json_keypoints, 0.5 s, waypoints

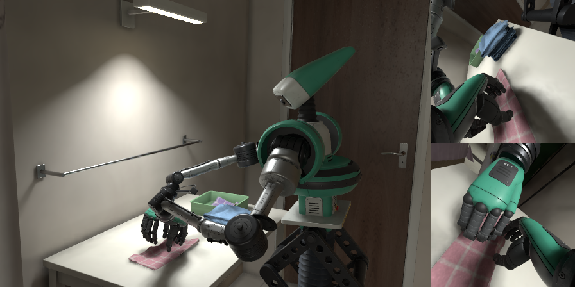R 489 215 865, 1 3 -100, 8 100 3, 44, tips 15 17 124, 21 76 125, 4 76 125, -13 77 122, -27 78 109. L 410 240 864, 21 -5 -98, 9 100 -3, 44, tips 15 -17 124, 21 -76 126, 4 -76 125, -12 -77 122, -27 -79 109. Base. Camera -242 1321 1414, 42 -90 -15, -91 -42 1
{"right": {"points": [488.1, 211.3, 985.2, 486.7, 183.0, 864.3, 492.0, 246.7, 866.3], "thumb": [14.8, 17.2, 124.1], "index": [21.0, 76.3, 125.1], "middle": [3.5, 75.9, 125.0], "ring": [-12.6, 77.0, 121.6], "little": [-27.4, 78.4, 109.1]}, "left": {"points": [384.7, 246.6, 981.1, 413.1, 272.2, 863.0, 407.2, 208.4, 865.1], "thumb": [14.8, -17.0, 124.4], "index": [20.6, -75.9, 125.8], "middle": [4.3, -76.3, 125.1], "ring": [-12.2, -76.5, 121.8], "little": [-27.3, -78.8, 109.0]}, "base": [0.0, 0.0, 0.000]}

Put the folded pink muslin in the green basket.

{"right": {"points": [487.2, 220.1, 981.5, 485.9, 192.0, 860.6, 491.2, 255.4, 862.5], "thumb": [15.0, 17.7, 124.3], "index": [20.9, 75.9, 125.0], "ring": [-12.2, 77.0, 121.1], "little": [-27.5, 78.6, 109.1]}, "left": {"points": [384.8, 237.6, 978.2, 413.2, 263.3, 860.1, 407.4, 199.3, 862.2], "thumb": [15.0, -17.1, 124.2], "index": [20.6, -75.8, 125.8], "middle": [4.2, -76.3, 125.1], "ring": [-12.2, -76.6, 121.8], "little": [-27.8, -77.9, 109.3]}, "base": [-0.1, 0.0, 0.000]}
